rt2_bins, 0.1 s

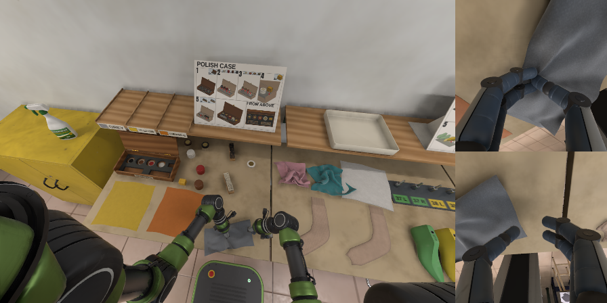R 328 -113 863, 0 0 -100, 0 -100 0, 31, tips 0 -25 145, 12 24 147, -12 24 147. L 329 71 814, 0 -1 -100, -75 -66 0, 0, tips 0 9 141, 12 0 143, -12 3 143. Base. Camera 104 10 1811, 59 9 -80, 14 -99 0

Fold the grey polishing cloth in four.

0 128 128 128 128 128 128 191 128 128 128 128 128 128 128 128 128 133 127 128 128 128 120 255 128 129 129 128 127 129 128 128 128 128 128 128
